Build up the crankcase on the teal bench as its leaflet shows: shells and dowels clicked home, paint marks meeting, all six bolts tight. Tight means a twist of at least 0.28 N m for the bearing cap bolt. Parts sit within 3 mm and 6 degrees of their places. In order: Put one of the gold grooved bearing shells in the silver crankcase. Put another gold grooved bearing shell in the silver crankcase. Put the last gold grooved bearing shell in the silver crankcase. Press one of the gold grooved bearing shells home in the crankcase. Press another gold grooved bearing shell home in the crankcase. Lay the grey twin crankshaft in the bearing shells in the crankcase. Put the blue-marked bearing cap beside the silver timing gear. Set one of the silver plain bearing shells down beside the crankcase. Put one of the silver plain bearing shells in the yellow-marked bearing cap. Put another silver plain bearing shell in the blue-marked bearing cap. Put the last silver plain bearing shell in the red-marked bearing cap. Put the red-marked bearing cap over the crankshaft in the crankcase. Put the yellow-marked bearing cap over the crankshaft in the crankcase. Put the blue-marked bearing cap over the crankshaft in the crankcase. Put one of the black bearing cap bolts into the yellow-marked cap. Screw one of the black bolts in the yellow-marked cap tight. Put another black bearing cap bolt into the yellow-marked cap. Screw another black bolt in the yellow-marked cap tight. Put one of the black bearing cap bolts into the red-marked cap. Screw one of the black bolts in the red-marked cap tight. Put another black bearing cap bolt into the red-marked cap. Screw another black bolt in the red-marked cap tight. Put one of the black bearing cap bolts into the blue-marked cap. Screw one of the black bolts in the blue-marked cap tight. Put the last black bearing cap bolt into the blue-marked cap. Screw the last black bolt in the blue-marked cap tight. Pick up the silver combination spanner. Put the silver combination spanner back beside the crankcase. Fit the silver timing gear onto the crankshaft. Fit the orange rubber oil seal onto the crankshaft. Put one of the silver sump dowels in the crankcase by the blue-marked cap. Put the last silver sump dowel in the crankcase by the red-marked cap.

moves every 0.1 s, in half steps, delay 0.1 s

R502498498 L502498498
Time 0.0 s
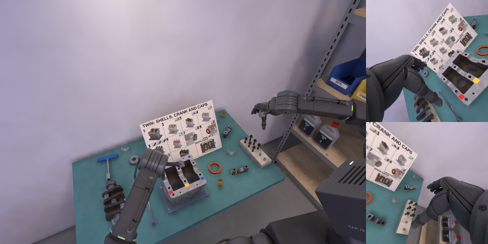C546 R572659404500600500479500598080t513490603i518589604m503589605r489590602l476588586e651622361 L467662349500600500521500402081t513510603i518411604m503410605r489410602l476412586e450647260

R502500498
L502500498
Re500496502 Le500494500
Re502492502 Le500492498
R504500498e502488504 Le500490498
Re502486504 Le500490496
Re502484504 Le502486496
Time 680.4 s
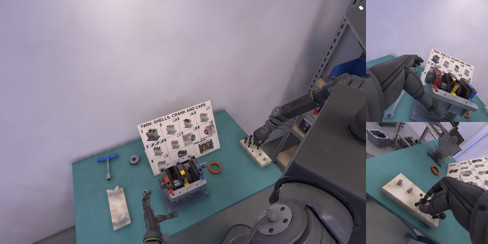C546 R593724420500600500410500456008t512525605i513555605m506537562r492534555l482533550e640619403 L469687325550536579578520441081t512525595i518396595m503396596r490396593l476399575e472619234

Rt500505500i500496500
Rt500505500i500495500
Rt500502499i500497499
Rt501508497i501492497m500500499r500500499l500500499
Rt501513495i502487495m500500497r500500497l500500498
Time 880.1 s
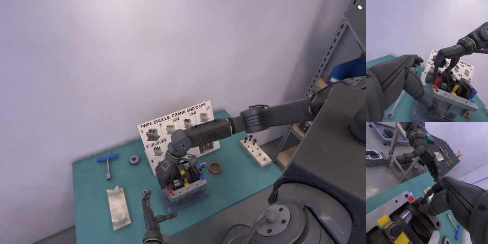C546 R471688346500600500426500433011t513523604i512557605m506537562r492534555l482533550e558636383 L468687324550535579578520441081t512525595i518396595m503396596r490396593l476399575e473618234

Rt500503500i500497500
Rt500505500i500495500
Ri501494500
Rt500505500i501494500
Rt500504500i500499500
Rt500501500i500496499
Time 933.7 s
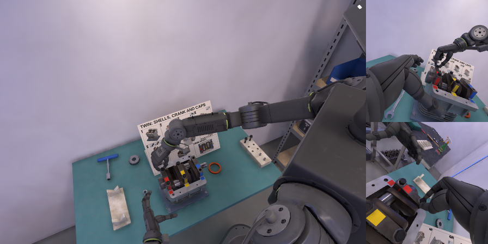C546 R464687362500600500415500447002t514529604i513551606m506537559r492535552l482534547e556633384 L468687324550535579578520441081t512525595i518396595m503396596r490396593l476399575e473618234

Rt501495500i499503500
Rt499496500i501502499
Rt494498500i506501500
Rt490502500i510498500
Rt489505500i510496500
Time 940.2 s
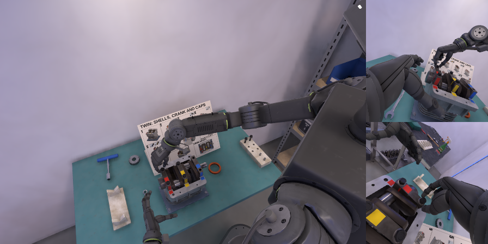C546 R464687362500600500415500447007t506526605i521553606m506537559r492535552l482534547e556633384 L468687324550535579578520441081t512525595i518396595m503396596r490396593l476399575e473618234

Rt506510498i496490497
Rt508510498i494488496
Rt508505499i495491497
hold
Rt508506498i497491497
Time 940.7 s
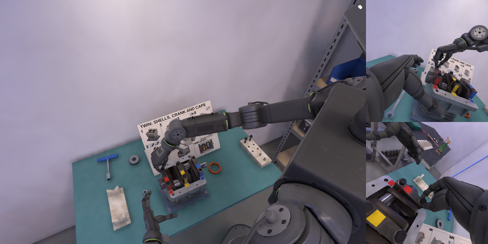C546 R464687362500600500415500447000t506533604i521549606m506537559r492535552l482534547e556633384 L468687324550535579578520441081t512525595i518396595m503396596r490396593l476399575e473618234

Ri496490496
Rt508507497
Rt507508497i496489496
Rt507509496
Ri498489496
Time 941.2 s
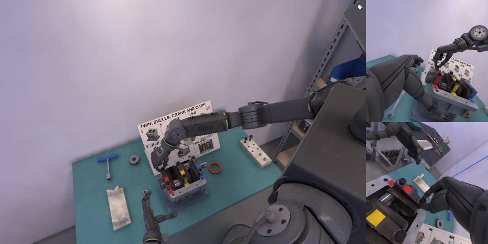C546 R464687362500600500415500447001t511530605i517551606m506537559r492535552l482534547e556633384 L468687324550535579578520441081t512525595i518396595m503396596r490396593l476399575e473618234

Rt505511496
Rt502499500i499500500
Rt501496500i499503500
Rt501496500i500504500
Rt497497500i503502499
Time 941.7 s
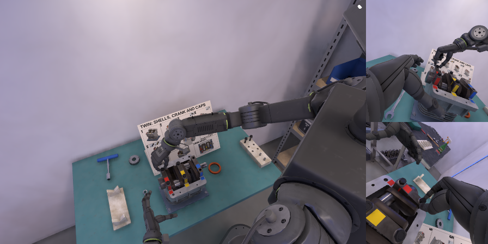C546 R464687362500600500415500447006t515527604i513553606m506537559r492535552l482534547e556633384 L468687324550535579578520441081t512525595i518396595m503396596r490396593l476399575e473618234

Rt492500500i507500500
Rt489503500i510497500
Rt490504500i508496500
Rt497506500i503494499
Rt504509499i498491498
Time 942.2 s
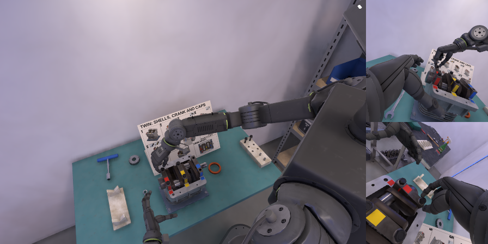C546 R464687362500600500415500447005t504527605i523552606m506537559r492535552l482534547e556633384 L468687324550535579578520441081t512525595i518396595m503396596r490396593l476399575e473618234

Rt508511498i495488497
Rt508507499i495490498
Rt507505499
Rt508506499i496491497
Rt508506498i496491496
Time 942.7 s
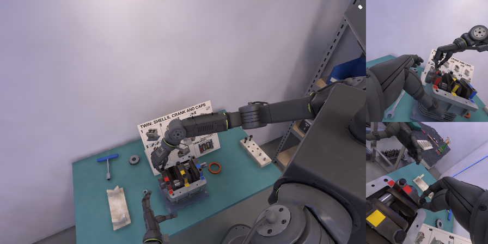C546 R464687362500600500415500447000t507532605i521549607m506537559r492535552l482534547e556633384 L468687324550535579578520441081t512525595i518396595m503396596r490396593l476399575e473618234

Rt508507497
Ri496490496
Rt507509497
Ri497489496
Rt506510496
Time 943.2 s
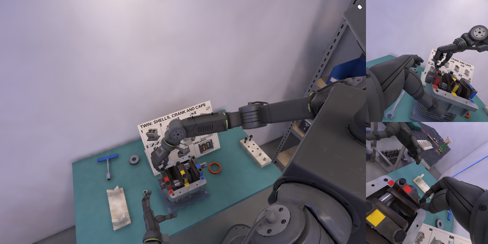C546 R464687362500600500415500447002t512530605i515551606m506537559r492535552l482534547e556633384 L468687324550535579578520441081t512525595i518396595m503396596r490396593l476399575e473618234

Rt502500499i498499499
Rt502497500i500502500
Rt501496500i500504500
Rt499496500i501503500
Rt494498500i505501500
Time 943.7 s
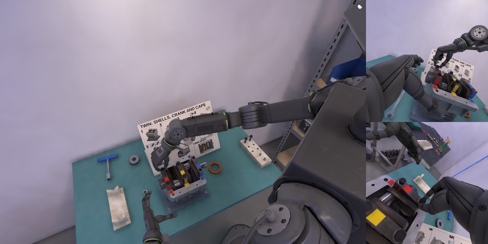C546 R464687362500600500415500447007t515526605i513554606m506537559r492535552l482534547e556633384 L468687324550535579578520441081t512525595i518396595m503396596r490396593l476399575e473618234

Rt490502500i509498500
Rt489505500i510496500
Rt494506499i506494499
Rt501508499i500492498
Rt506510498i495489497
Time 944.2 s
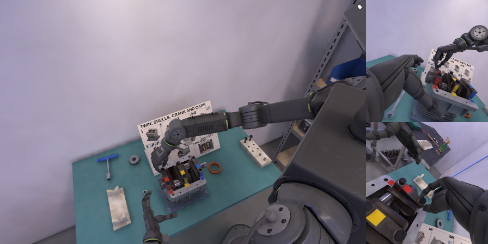C546 R464687362500600500415500447002t503529604i524550606m506537559r492535552l482534547e556633384 L468687324550535579578520441081t512525595i518396595m503396596r490396593l476399575e473618234

Rt508510499i494489497
Rt507505500i495491498
Rt508505499i496492497
Rt508506498
Rt508507497i497491496
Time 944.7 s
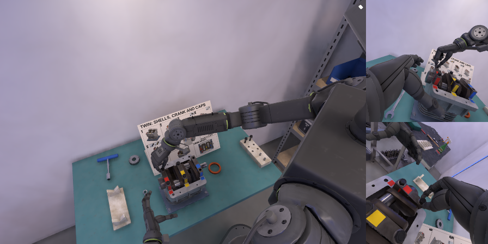C546 R464687362500600500415500447000t507532605i520549606m506537559r492535552l482534547e556633384 L468687324550535579578520441081t512525595i518396595m503396596r490396593l476399575e473618234

Ri497490496
Rt507508497i496489496
Rt507509497
hold
Rt506511496
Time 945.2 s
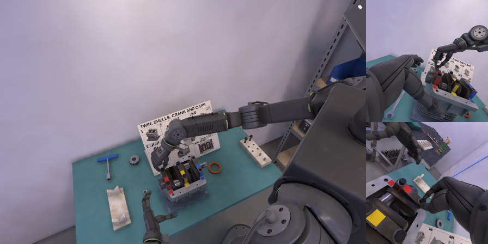C546 R464687362500600500415500447002t512529605i514551606m506537559r492535552l482534547e556633384 L468687324550535579578520441081t512525595i518396595m503396596r490396593l476399575e473618234

Rt503498500i499501500
Rt502495500i498504500
hold
Rt496497499i503502499
Rt491500500i508499500
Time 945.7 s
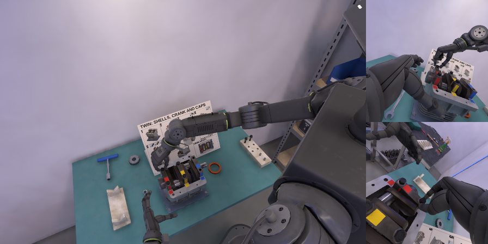C546 R464687362500600500415500447007t515526605i513554606m506537559r492535552l482534547e556633384 L468687324550535579578520441081t512525595i518396595m503396596r490396593l476399575e473618234

Rt488504500i510496500
Rt492506500i508495500
Rt498507500i502493499
Rt505509499i497490498
Rt508510498i495488497
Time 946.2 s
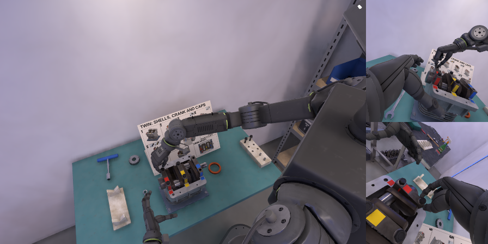C546 R464687362500600500415500447000t504531604i524550606m506537559r492535552l482534547e556633384 L468687324550535579578520441081t512525595i518396595m503396596r490396593l476399575e473618234

Rt508506499i495491497
R504500502
Rt508506498i496491496
Ri496491496
Rt508507497i496490496
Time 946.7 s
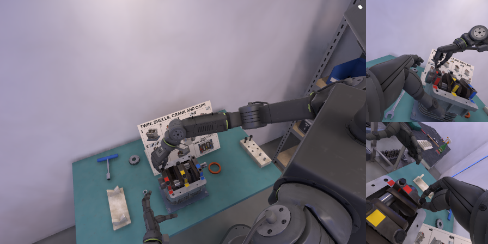C546 R464687362500600500415500447000t508532604i520550606m506537559r492535552l482534547e556633384 L468687324550535579578520441081t512525595i518396595m503396596r490396593l476399575e473618234

Ri496490496
Ri497489496
Rt507510496
hold
Rt502499500i498500500
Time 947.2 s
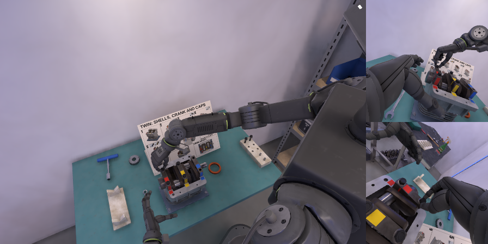C546 R464687362500600500415500447002t513529604i514551606m506537559r492535552l482534547e556633384 L468687324550535579578520441081t512525595i518396595m503396596r490396593l476399575e473618234

Rt502496500i498503500
Rt502495500i499503500
Rt498496500i502502500
Rt492499500i506500500
Rt489503500i510498500
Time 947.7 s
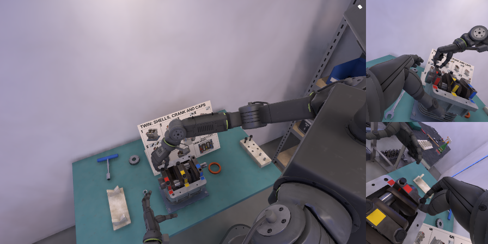C546 R464687362500600500415500447009t514524604i514554606m506537559r492535552l482534547e556633384 L468687324550535579578520441081t512525595i518396595m503396596r490396593l476399575e473618234

Rt490505500i509496500
Rt496506500i504494499
Rt502509499i498491498
Rt507511498i495489497
Rt509507499i495490497
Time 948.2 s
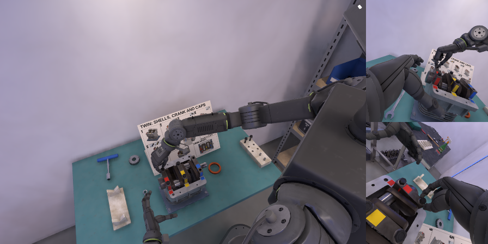C546 R464687362500600500415500447000t504531604i523550606m506537559r492535552l482534547e556633384 L468687324550535579578520441081t512525595i518396595m503396596r490396593l476399575e473618234

hold
Rt508505499i496491497
Rt507506498
Rt507507497i496490496
Rt507508497i496489496
